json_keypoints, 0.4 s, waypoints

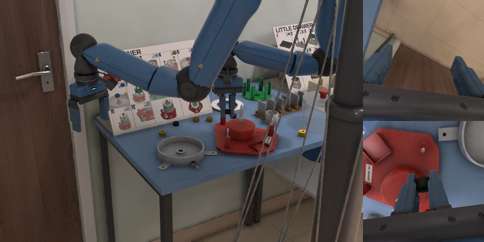R 300 -15 120, -11 9 -99, 69 72 -1, 20. L 499 397 177, 0 0 -100, 0 100 0, 94. Base. Camera -515 1176 749, 59 -69 -42, -76 -65 -1
{"right": {"points": [312.3, -26.4, 238.4, 285.9, -29.8, 119.8, 313.2, -1.0, 119.5]}, "left": {"points": [498.8, 396.7, 297.4, 498.8, 453.7, 177.4, 498.8, 339.7, 177.4]}, "base": [0.0, 0.0, 0.000]}

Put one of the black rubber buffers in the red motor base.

{"right": {"points": [356.7, -61.6, 232.7, 363.9, -104.3, 120.4, 382.3, -95.9, 120.2]}, "left": {"points": [499.0, 396.5, 297.5, 499.0, 453.6, 177.5, 499.0, 339.6, 177.5]}, "base": [0.0, 0.2, 0.001]}
